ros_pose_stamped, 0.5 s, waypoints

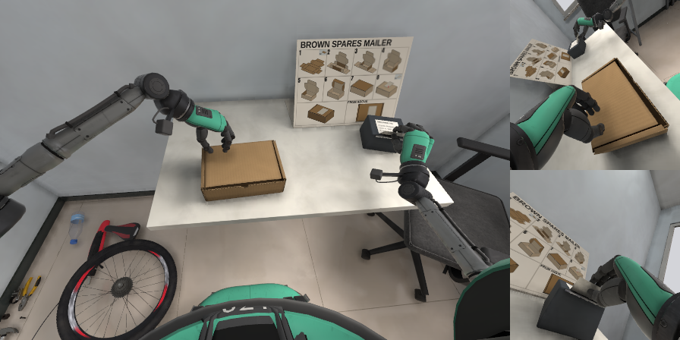R 548 -508 102, 87 -26 -43, 38 -20 90, 3, tips 15 36 125, 21 55 125, 4 54 126, -12 59 121, -28 55 109. L 511 64 119, 0 0 -100, -15 99 0, 25, tips 15 -27 124, 21 -67 126, 4 -67 125, -13 -67 122, -27 -69 109. Base. Head -5 48. Camera 119 -7 534, 59 -6 -80, -9 -100 1
right_pose: {position: {x: 0.5478, y: -0.5076, z: 0.1017}, orientation: {x: 0.697, y: 0.477, z: 0.338, w: 0.416}}
right_gripper: {position: 0.0029}
right_thumb: {thumb_x: 0.0153, thumb_y: 0.0365, thumb_z: 0.1249}
right_index: {index_x: 0.0208, index_y: 0.0549, index_z: 0.1252}
right_middle: {middle_x: 0.0044, middle_y: 0.0538, middle_z: 0.1256}
right_ring: {ring_x: -0.0121, ring_y: 0.0585, ring_z: 0.1213}
right_little: {little_x: -0.0279, little_y: 0.0553, little_z: 0.1092}
left_pose: {position: {x: 0.5113, y: 0.0639, z: 0.1188}, orientation: {x: -0.076, y: 0.997, z: -0.002, w: 0.002}}
left_gripper: {position: 0.0248}
left_thumb: {thumb_x: 0.0150, thumb_y: -0.0269, thumb_z: 0.1244}
left_index: {index_x: 0.0210, index_y: -0.0667, index_z: 0.1257}
left_middle: {middle_x: 0.0039, middle_y: -0.0666, middle_z: 0.1251}
left_ring: {ring_x: -0.0129, ring_y: -0.0673, ring_z: 0.1218}
left_little: {little_x: -0.0271, little_y: -0.0693, little_z: 0.1091}
base: {forward: 0.0000, left: 0.0000, turn_left: 0.000}
head: {pan: -0.087, tilt: 0.836}

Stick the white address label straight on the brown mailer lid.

right_pose: {position: {x: 0.5502, y: -0.4886, z: 0.1601}, orientation: {x: 0.692, y: 0.479, z: 0.344, w: 0.416}}
right_gripper: {position: 0.0000}
right_thumb: {thumb_x: 0.0179, thumb_y: 0.0627, thumb_z: 0.1139}
right_index: {index_x: 0.0199, index_y: 0.0425, index_z: 0.1201}
right_middle: {middle_x: 0.0044, middle_y: 0.0461, middle_z: 0.1218}
right_ring: {ring_x: -0.0121, ring_y: 0.0486, ring_z: 0.1214}
right_little: {little_x: -0.0279, little_y: 0.0509, little_z: 0.1092}
left_pose: {position: {x: 0.5115, y: 0.0640, z: 0.1183}, orientation: {x: -0.076, y: 0.997, z: -0.002, w: 0.002}}
left_thumb: {thumb_x: 0.0151, thumb_y: -0.0266, thumb_z: 0.1244}
left_index: {index_x: 0.0210, index_y: -0.0673, index_z: 0.1250}
left_middle: {middle_x: 0.0039, middle_y: -0.0666, middle_z: 0.1249}
left_little: {little_x: -0.0271, little_y: -0.0692, little_z: 0.1091}
